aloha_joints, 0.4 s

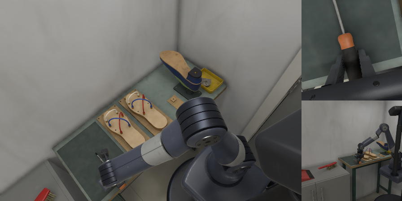R joints -57 33 93 -16 48 69, 347 359 17, 24 -1 -97, -3 -100 0, 29. Torso joints 427. Base. Camera 56 363 884, 43 -35 -83, -70 -71 -7
[-0.996, 0.574, 1.618, -0.279, 0.841, 1.201, 0.26, 0.427, 0.000, 0.000, 0.000]

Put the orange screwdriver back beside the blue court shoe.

[-0.996, 0.529, 1.591, -0.263, 0.909, 1.177, 0.00, 0.427, 0.000, 0.000, 0.000]
